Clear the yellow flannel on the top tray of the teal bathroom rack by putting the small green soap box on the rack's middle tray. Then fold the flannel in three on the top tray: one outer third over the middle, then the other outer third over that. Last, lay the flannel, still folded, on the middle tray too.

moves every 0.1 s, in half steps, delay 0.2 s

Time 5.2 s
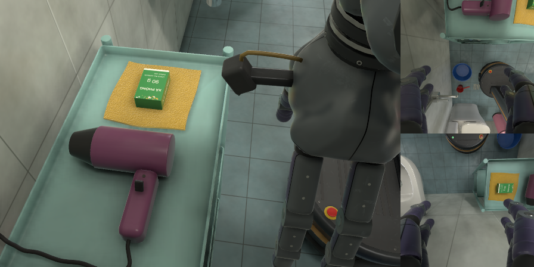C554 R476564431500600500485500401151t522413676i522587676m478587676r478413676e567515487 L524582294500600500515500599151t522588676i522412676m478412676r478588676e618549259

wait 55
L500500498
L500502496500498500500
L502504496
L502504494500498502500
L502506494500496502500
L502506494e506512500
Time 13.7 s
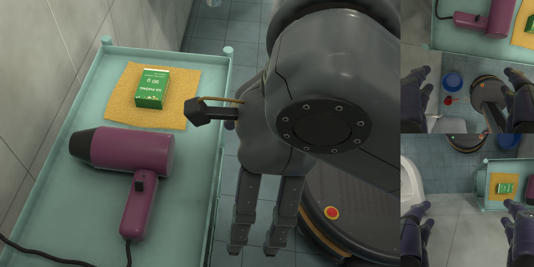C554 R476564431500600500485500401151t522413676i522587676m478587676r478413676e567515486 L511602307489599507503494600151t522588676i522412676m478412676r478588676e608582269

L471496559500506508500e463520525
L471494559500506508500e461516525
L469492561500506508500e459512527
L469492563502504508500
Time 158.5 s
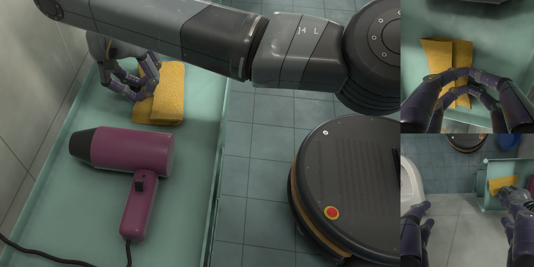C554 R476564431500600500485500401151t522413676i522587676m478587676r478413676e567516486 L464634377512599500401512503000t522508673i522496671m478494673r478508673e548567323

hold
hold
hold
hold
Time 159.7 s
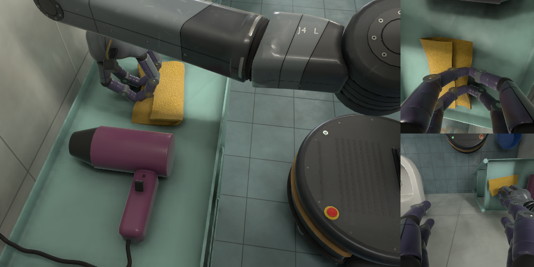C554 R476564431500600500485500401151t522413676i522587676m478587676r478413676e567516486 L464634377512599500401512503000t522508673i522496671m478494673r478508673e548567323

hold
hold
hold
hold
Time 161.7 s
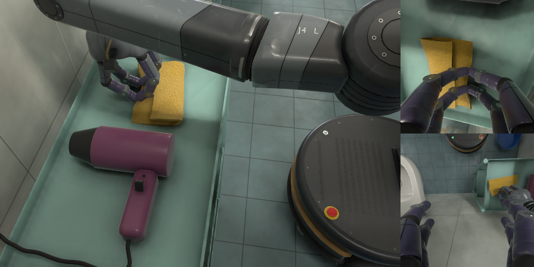C554 R476564431500600500485500401151t522413676i522587676m478587676r478413676e567516486 L464634377512599500401512503000t522508673i522496671m478494673r478508673e548567323

L502486500
L502472500m500525486r500473485
L504466500500500506500t500491495i500512494m500514492r500485492
L508470500500500510500t500509500i500490501m500492500r500507500
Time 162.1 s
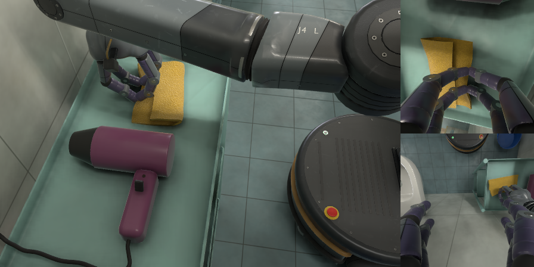C554 R476564431500600500485500401151t522413676i522587676m478587676r478413676e567516486 L464633377512599500401512503000t522509674i522496671m478494673r478507673e548567323

L510478500500500510500t500519502i500475504m500476503r500522503
L510488500500500510500t500520502i500473504m500475503r500524503
Lt500515502i500480504m500481503
L502498500
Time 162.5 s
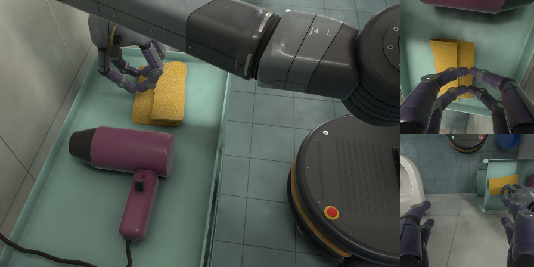C554 R476564431500600500485500401151t522413676i522587676m478587676r478413676e567516486 L466627377506600500400506503009t522516674i522489672m478488673r478513673e549566317

hold
Li500499500r500501500
L500500500
hold
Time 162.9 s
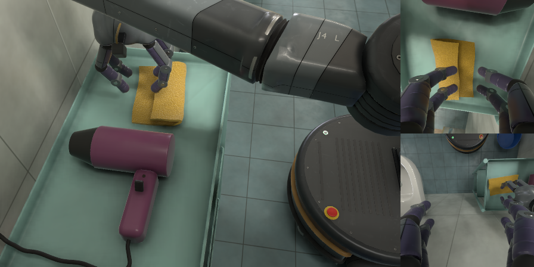C554 R475564431500600500485500401151t522413676i522587676m478587676r478413676e567516486 L466626376504600500400504503043t522531676i522469676m478469676r478531676e550566315

hold
hold
hold
hold
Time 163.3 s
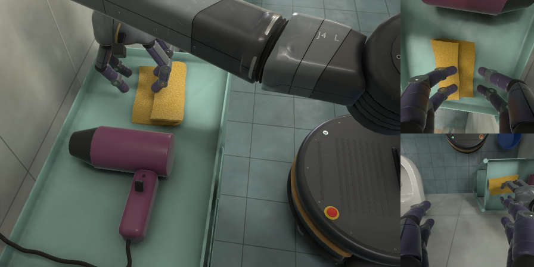C554 R476564431500600500485500401151t522413676i522587676m478587676r478413676e567516486 L466626376504600500400504503043t522531676i522469676m478469676r478532676e550566315

hold
hold
hold
hold
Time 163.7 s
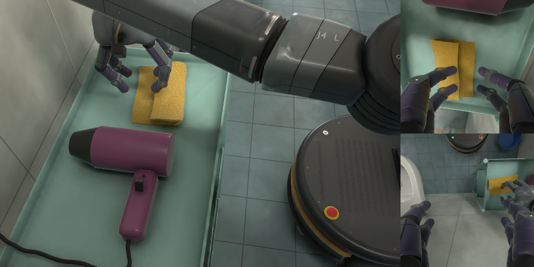C554 R476564431500600500485500401151t522413676i522587676m478587676r478413676e567516486 L466626376504600500400504503043t522531676i522469676m478469676r478532676e550566315

hold
hold
hold
hold
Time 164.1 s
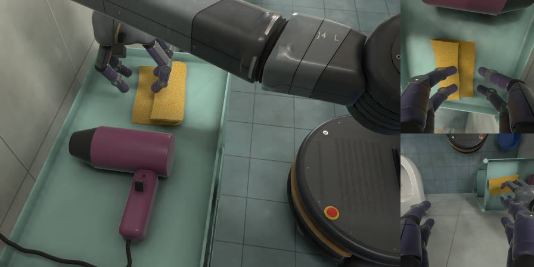C554 R476564431500600500485500401151t522413676i522587676m478587676r478413676e567516486 L466626376504600500400504503043t522531676i522469676m478469676r478532676e550566315

hold
hold
hold
hold
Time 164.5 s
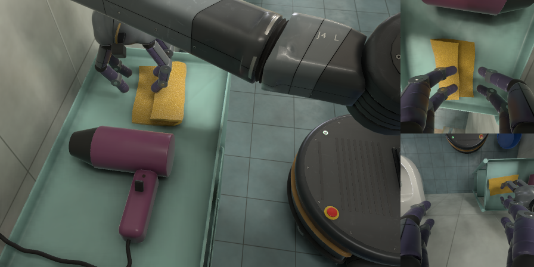C554 R476564431500600500485500401151t522413676i522587676m478587676r478413676e567516486 L466626376504600500400504503043t522531676i522469676m478469676r478532676e550566315

hold
hold
hold
hold
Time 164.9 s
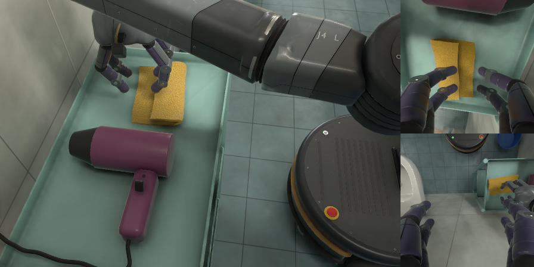C554 R476564431500600500485500401151t522413676i522587676m478587676r478413676e567516486 L466626376504600500400504503043t522531676i522469676m478469676r478532676e550566315

hold
hold
hold
hold
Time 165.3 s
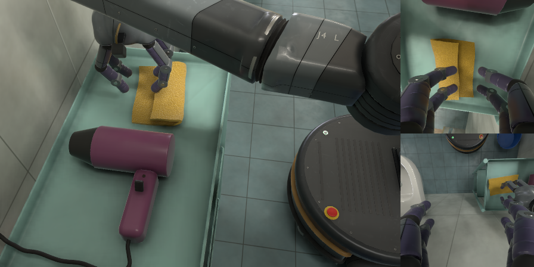C554 R476564431500600500485500401151t522413676i522587676m478587676r478413676e567516486 L466626376504600500400504503043t522531676i522469676m478469676r478532676e550566315

hold
hold
hold
hold
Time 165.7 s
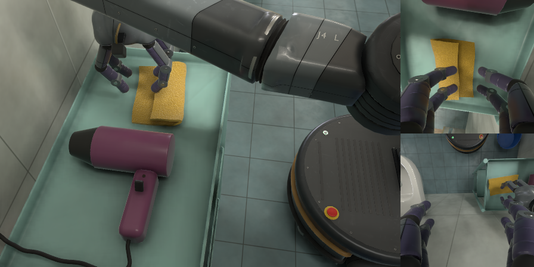C554 R476564431500600500485500401151t522413676i522587676m478587676r478413676e567516486 L466626376504600500400504503043t522531676i522469676m478469676r478532676e550566315

hold
hold
hold
hold
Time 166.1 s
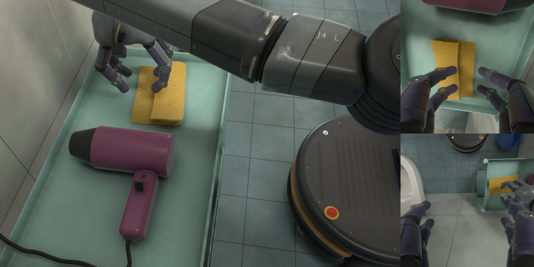C554 R476564431500600500485500401151t522413676i522587676m478587676r478413676e567516486 L466626376504600500400504503043t522531676i522469676m478469676r478532676e550566315

hold
hold
hold
hold
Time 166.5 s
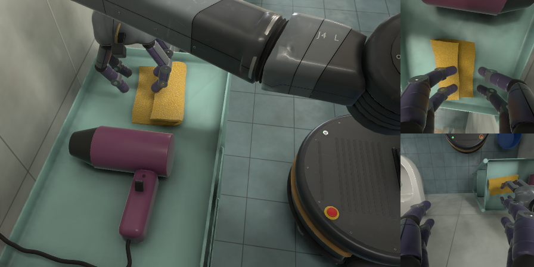C554 R476564431500600500485500401151t522413676i522587676m478587676r478413676e567516486 L466626376504600500400504503043t522531676i522469676m478469676r478532676e550566315

L500518500500500496500
L498534500500500492500
L498536500
L498526502
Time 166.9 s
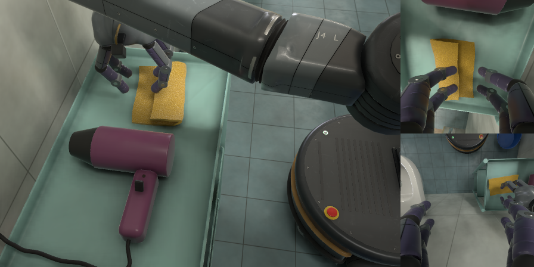C554 R476564431500600500485500401151t522413676i522587676m478587676r478413676e567516486 L466627376505600500400505503043t522531676i522469676m478469676r478532676e550566316

L500514500500500500500
Li500501500
L502504500t500496499i500505499m500505499r500495499
L502504500t500497500i500503500m500502500r500497500
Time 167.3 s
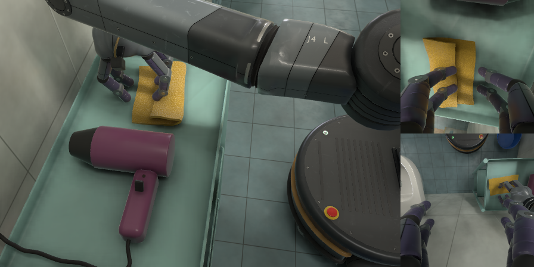C554 R476564431500600500485500401151t522413676i522587676m478587676r478413676e567516486 L466633377508600500400508503043t522531676i522469676m478469676r478532676e549568319

L504504498500500500500t500497499i500505499m500504499r500495499
L504502498500500498500t500492498i500512497m500512497r500489497
Lt500499500i500501500m500500501r500499500
L502502500t500493499i500509498m500508499r500491498
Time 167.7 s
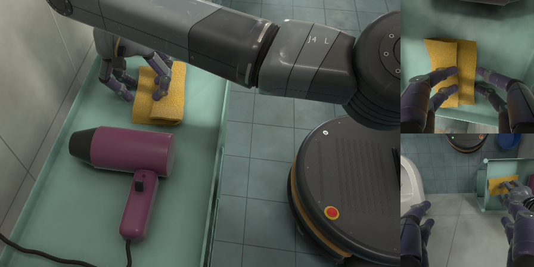C554 R476564431500600500485500401151t522413676i522587676m478587676r478413676e567516486 L466633377508600500400508503037t522528675i522472675m478472675r478528675e549568318

L504502500t500486496i500519494m500518494r500481494
L504502500500500498500t500481493i500525490m500525490r500474490
L504502500t500486495i500520493m500520492r500480492
Lt500494500i500507499m500507499r500493499
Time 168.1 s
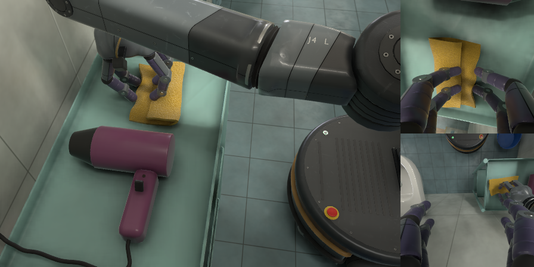C554 R476564431500600500485500401151t522413676i522587676m478587676r478413676e567516486 L467633377509600500400509503018t522520674i522482673m478481673r478518673e550568318

L504500500500500498500t500498501i500502501m500500502r500500502
L504500498t500499501i500500502m500497503r500501502
L504502498500500498500t500500501i500499502m500496503r500502502
L504502500t500501501i500497502m500496503r500503502
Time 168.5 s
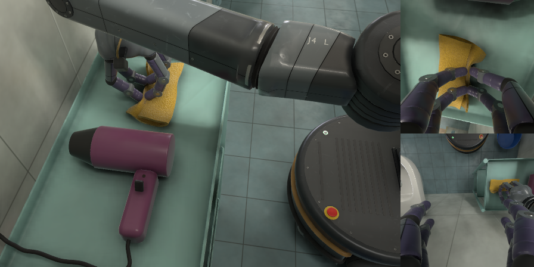C554 R476564431500600500485500401151t522413676i522587676m478587676r478413676e567516486 L468633377511599500401511503002t522512673i522491671m478493670r478507671e549568318

Lt500501501i500496502m500495503r500504502
Lt500501501r500504502
Li500497502m500495502
Lt500501501i500497502m500495502r500503501
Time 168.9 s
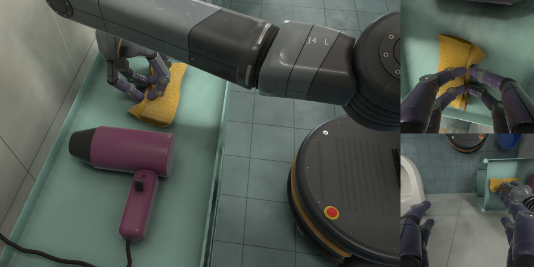C554 R476564431500600500485500401151t522413676i522587676m478587676r478413676e567516486 L468633377512599500401512503006t522514674i522489673m478490673r478511673e550568318

Li500497502r500502501
Lm500496502
Lt500505501i500493502m500492503r500506502
Li500491502m500491503r500506501
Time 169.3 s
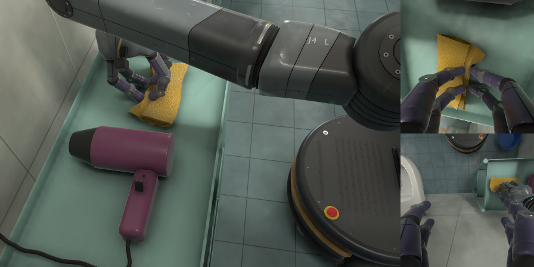C554 R476564431500600500485500401151t522413676i522587676m478587676r478413676e567516486 L468633377512599500401512503009t522515675i522487674m478487674r478514675e550568318

Li500491502m500490503
Li500492501m500491502
Li500494501m500492502
hold
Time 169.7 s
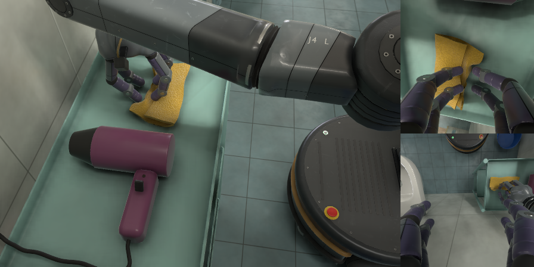C554 R476564431500600500485500401151t522413676i522587676m478587676r478413676e567516486 L468633377512599500401512503019t522520676i522481676m478482675r478520676e549568318

hold
Li500499501
Lm500497501
Li500500501
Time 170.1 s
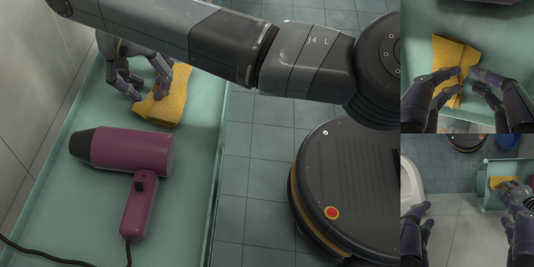C554 R476564431500600500485500401151t522413676i522587676m478587676r478413676e567516486 L468633377512599500401512503024t522520676i522477676m478478676r478520676e549568318

Li500501500m500498501
hold
Li500501500m500499501
Li500501500
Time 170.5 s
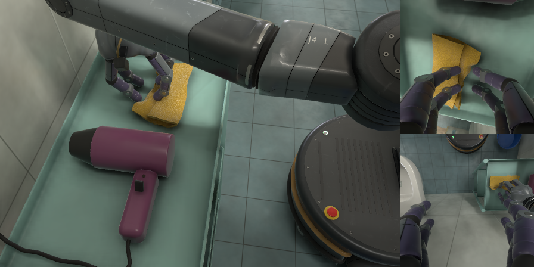C554 R476564431500600500485500401151t522413676i522587676m478587676r478413676e567516486 L468633377512599500401512503023t522520676i522477677m478478676r478520676e549568318

Li500502500m500499501
Lm500499501
Li500502500m500500501
hold
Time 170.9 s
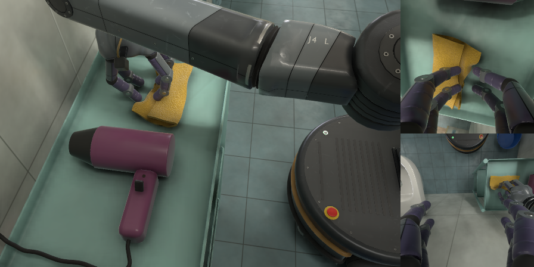C554 R476564431500600500485500401151t522413676i522587676m478587676r478413676e567516486 L469633377512599500401512503023t522520676i522478676m478478676r478520676e549568318

Li500502500
L500504498498500500500i500502499
Li500503499
hold
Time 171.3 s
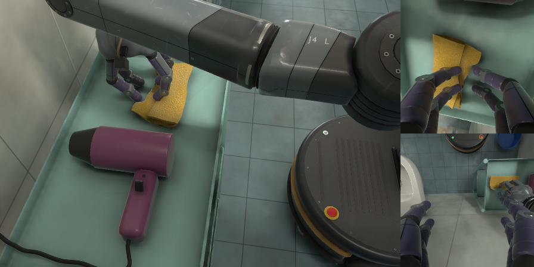C554 R476564431500600500485500401151t522413676i522587676m478587676r478413676e567516486 L469633377512599500401512503022t522520676i522479676m478479676r478520676e549568318

hold
hold
Lm500499500
Li500501500m500500499
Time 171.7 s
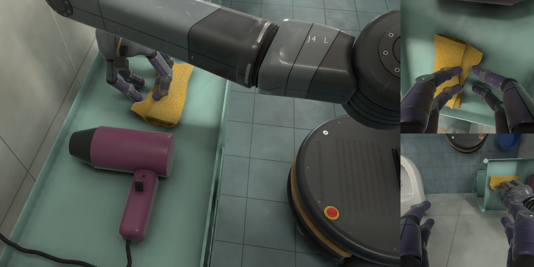C554 R476564431500600500485500401151t522413676i522587676m478587676r478413676e567516486 L469633376512599500401512503020t522520676i522480676m478479676r478520676e549568319

Lm500500499
Lm500500501
L498504500m500500501
hold
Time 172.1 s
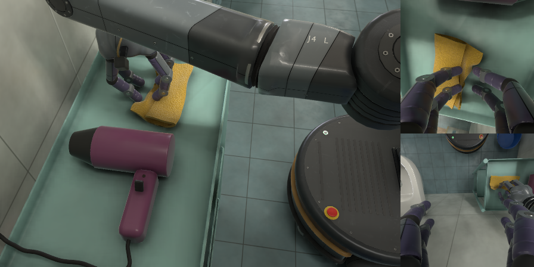C554 R476564431500600500485500401151t522413676i522587676m478587676r478413676e567516486 L469633376512599500401512503020t522520676i522480676m478479675r478520676e549568319

Li500500499
hold
hold
Li500500501m500501500
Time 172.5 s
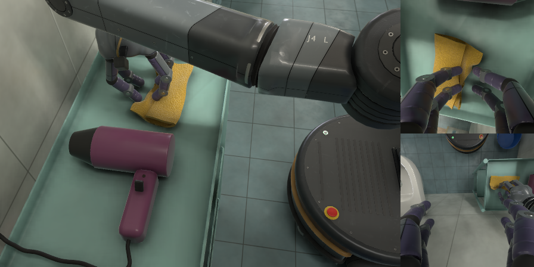C554 R476564431500600500485500401151t522413676i522587676m478587676r478413676e567516486 L469633376512599500401512503020t522520676i522480676m478479676r478520676e549568319

L500504500i500500501
hold
hold
hold
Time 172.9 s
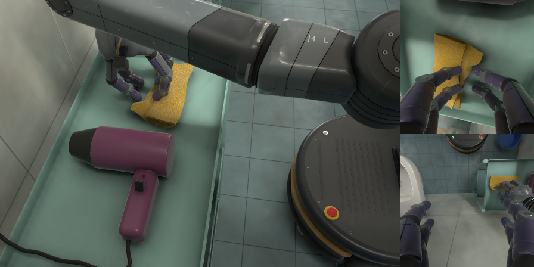C554 R476564431500600500485500401151t522413676i522587676m478587676r478413676e567516486 L469633376512599500401512503021t522520676i522480676m478479676r478520676e549568319

hold
hold
hold
hold
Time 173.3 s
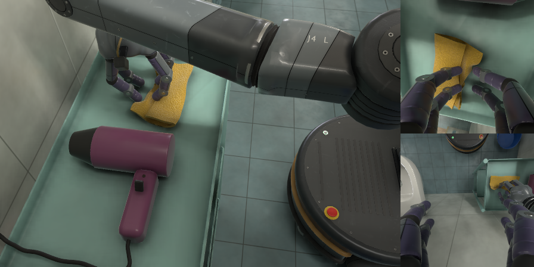C554 R476564431500600500485500401151t522413676i522587676m478587676r478413676e567516486 L469633376512599500401512503020t522520676i522480676m478479676r478520676e549568319

Lm500501500
hold
hold
hold
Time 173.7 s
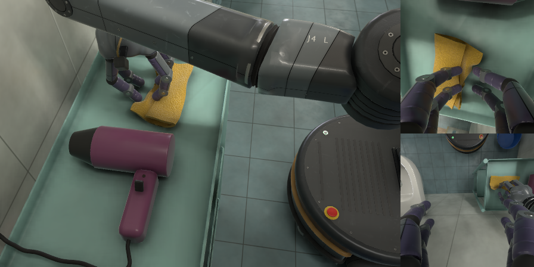C554 R476564431500600500485500401151t522413676i522587676m478587676r478413676e567516486 L469633376512599500401512503020t522520676i522480676m478479676r478520676e549568319

hold
Li500499501
hold
hold
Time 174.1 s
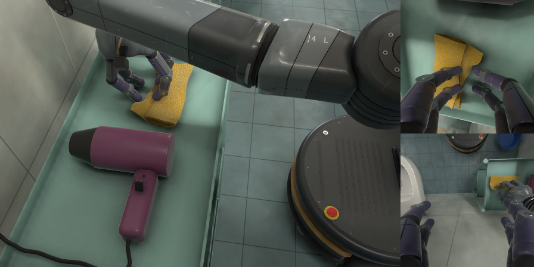C554 R476564431500600500485500401151t522413676i522587676m478587676r478413676e567516486 L469633376512599500401512503020t522520676i522480676m478479676r478520676e549568319

Li500499500
hold
hold
hold
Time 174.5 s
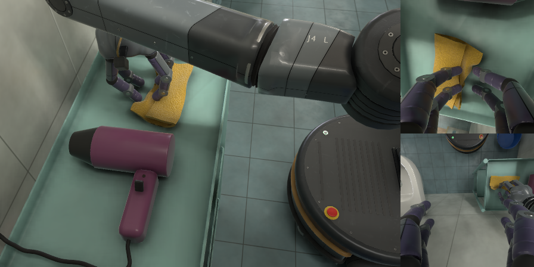C554 R476564431500600500485500401151t522413676i522587676m478587676r478413676e567516486 L469633376512599500401512503021t522520676i522480676m478480676r478520676e549568319

Lm500502500
hold
hold
Li500498500m500501500
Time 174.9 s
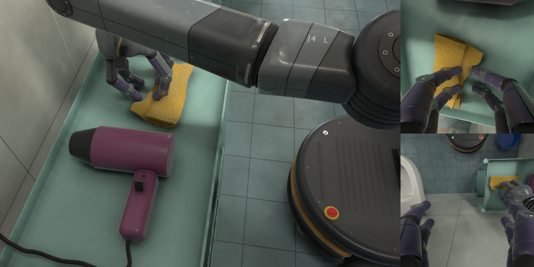C554 R476564431500600500485500401151t522413676i522587676m478587676r478413676e567516486 L469633376512599500401512503021t522520676i522480676m478480676r478520676e549568319

hold
hold
hold
hold
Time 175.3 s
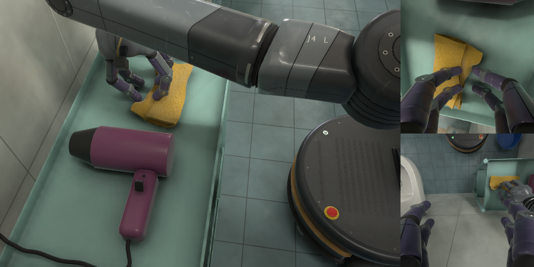C554 R476564431500600500485500401151t522413676i522587676m478587676r478413676e567516486 L469633376512599500401512503021t522520676i522479676m478480676r478520676e549568319

hold
L500504500500500500500i500500501m500500501
Lm500499500
hold
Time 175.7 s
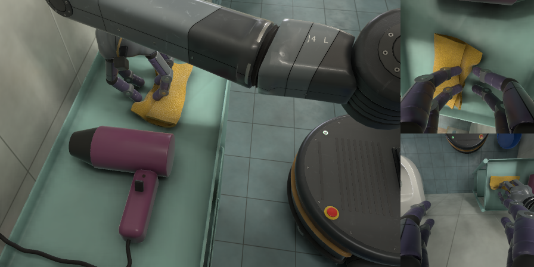C554 R476564431500600500485500401151t522413676i522587676m478587676r478413676e567516486 L469633376512599500401512503022t522520676i522479676m478480676r478520676e549568319

hold
hold
hold
hold
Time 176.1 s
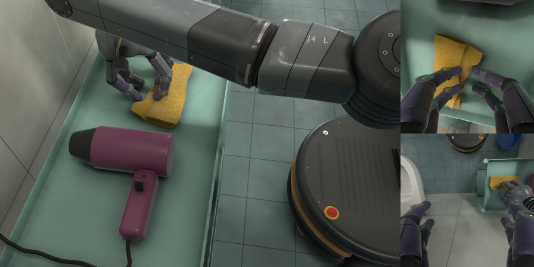C554 R476564431500600500485500401151t522413676i522587676m478587676r478413676e567516486 L469633376513599500401513503021t522520676i522480676m478480676r478520676e549568319

L500498500500500504500
L500490500500500506500
L500490498
L500494500m500500501
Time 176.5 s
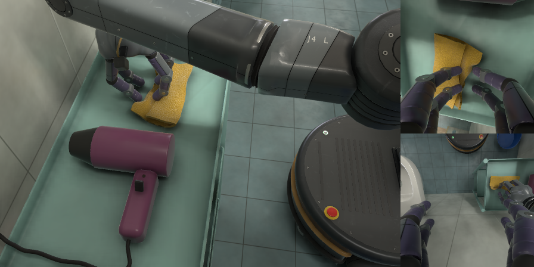C554 R476564431500600500485500401151t522413676i522587676m478587676r478413676e567516486 L469633377512599500401512503021t522520676i522479676m478480676r478520676e549568318

hold
L500500500
hold
hold
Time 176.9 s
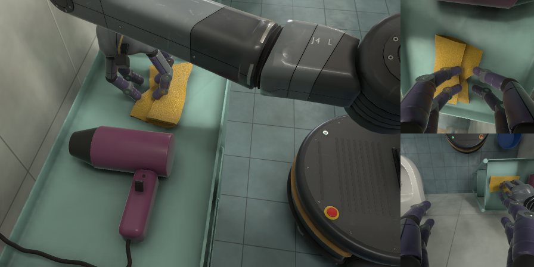C554 R476564431500600500485500401151t522413676i522587676m478587676r478413676e567516486 L469631376510600500401510503022t522520676i522479677m478479676r478520676e550568317

hold
hold
hold
hold
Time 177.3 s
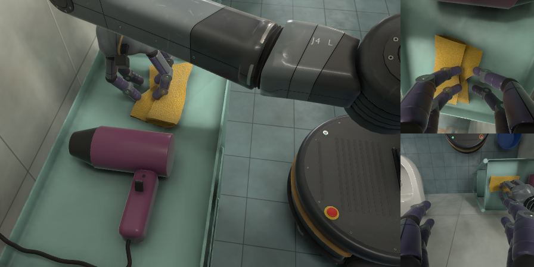C554 R476564431500600500485500401151t522413676i522587676m478587676r478413676e567516486 L468631376510600500401510503022t522520676i522479677m478480677r478520676e550568317

hold
hold
hold
hold
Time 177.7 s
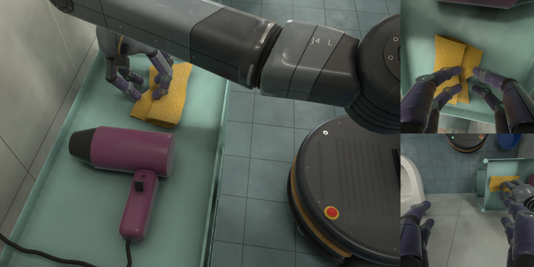C554 R476564431500600500485500401151t522413676i522587676m478587676r478413676e567516486 L468631376510599500401510503022t522520676i522479677m478480677r478520676e550568317

hold
hold
hold
hold
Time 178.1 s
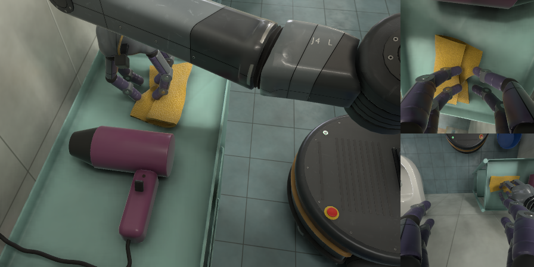C554 R476564431500600500485500401151t522413676i522587676m478587676r478413676e567516486 L468631376510599500401510503022t522520676i522479677m478480677r478520676e550568317

hold
hold
hold
hold
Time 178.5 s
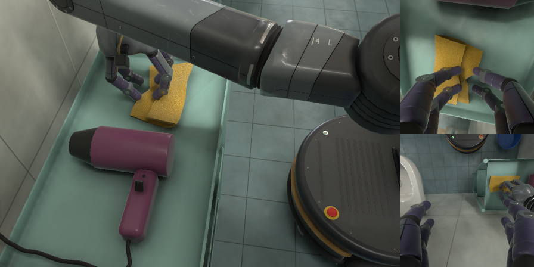C554 R476564431500600500485500401151t522413676i522587676m478587676r478413676e567516486 L468631376510599500401510503022t522520676i522479677m478480677r478520676e550568317

hold
hold
hold
hold
